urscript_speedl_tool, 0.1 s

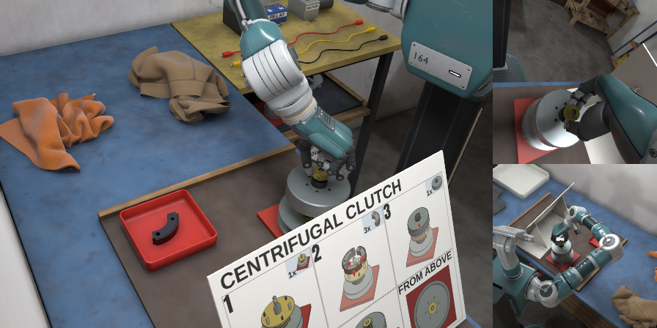R 167 579 654, -1 100 1, 99 1 -13, 21, tips 15 29 124, 24 65 125, 6 64 124, -10 40 58, -21 39 53. Base. Camera 743, 4 66 75, 100 -6 0

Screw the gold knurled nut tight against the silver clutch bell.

speedl(in_tool([0.005, 0.009, -0.001, -0.01, 0.00, 1.98]), a=5)
rq_move(239)
set_thumb([0.000, 0.020, -0.010])
set_index([-0.002, -0.010, -0.010])
set_middle([0.000, -0.010, -0.010])
set_ring([0.001, 0.006, -0.015])
set_little([0.000, 0.000, 0.000])
set_base([0.000, 0.000, 0.00])
